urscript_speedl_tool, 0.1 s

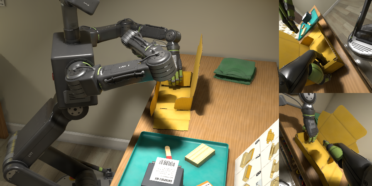R 56 746 1433, 3 100 1, 97 -3 24, 13, tips 57 94 83, 20 118 118, 3 125 121, -16 125 113, -39 117 91. L 150 863 1594, 11 99 8, 12 -10 99, 34, tips 15 -23 124, 21 -71 125, 4 -73 125, -12 -68 122, -27 -70 109. Base. Camera 1732, -1 50 86, 100 2 0

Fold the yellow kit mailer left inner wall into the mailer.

speedl(in_tool([0.000, 0.000, 0.000, 0.00, 0.00, 0.00]), a=5) # right
rq_move(255) # right
set_thumb([-0.142, -0.141, -0.046]) # right
set_index([0.005, -0.060, -0.015]) # right
set_middle([0.012, -0.035, -0.166]) # right
set_ring([0.014, -0.115, -0.286]) # right
set_little([0.062, -0.204, -0.248]) # right
speedl(in_tool([0.000, 0.000, 0.000, 0.00, 0.00, 0.00]), a=5) # left
rq_move(207) # left
set_thumb([0.000, 0.000, 0.000]) # left
set_index([0.000, 0.012, 0.007]) # left
set_middle([0.000, 0.000, 0.000]) # left
set_ring([0.000, 0.000, 0.000]) # left
set_little([0.000, 0.000, 0.000]) # left
set_base([0.000, 0.000, 0.00])
